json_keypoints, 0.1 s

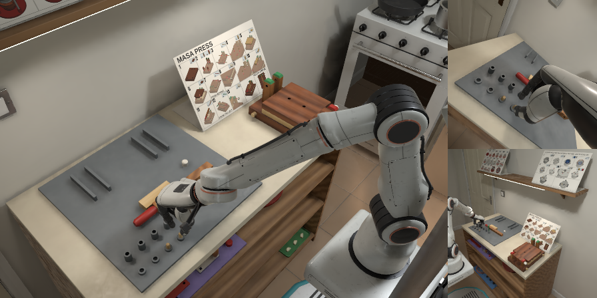R 504 381 75, -1 0 -100, 98 19 -1, 9, tips 21 45 177, 22 88 179, 9 62 105, -14 57 93, -30 55 85. Base. Camera -71 761 1070, 51 -50 -71, -70 -72 1
{"arm": {"points": [505.2, 380.9, 195.3, 490.2, 378.6, 75.4, 518.6, 384.0, 75.3], "thumb": [21.4, 44.9, 176.7], "index": [21.8, 88.2, 178.5], "middle": [8.7, 61.9, 105.3], "ring": [-13.8, 57.1, 93.4], "little": [-30.2, 55.1, 84.6]}, "base": [0.0, 0.0, 0.000]}

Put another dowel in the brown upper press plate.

{"arm": {"points": [505.3, 378.6, 195.4, 490.2, 376.2, 75.5, 518.4, 381.5, 75.3], "thumb": [21.2, 45.4, 176.4], "index": [21.5, 88.1, 178.5], "middle": [8.3, 61.3, 105.7], "little": [-29.7, 55.0, 83.8]}, "base": [0.1, -0.1, 0.000]}
